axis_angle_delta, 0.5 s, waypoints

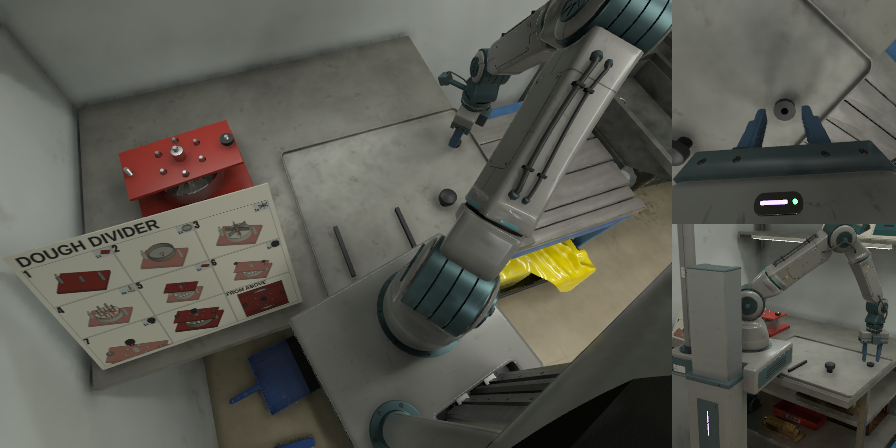R 389 -389 40, 0 0 -100, 47 -88 0, 46. Base. Camera 18 224 809, 36 -24 -90, -51 -86 2

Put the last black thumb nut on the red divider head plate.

position: -0.1 -0.1 -1.8; rotation: -0.74 -0.65 0.16 0.1
base: 0.0 0.0 0.0
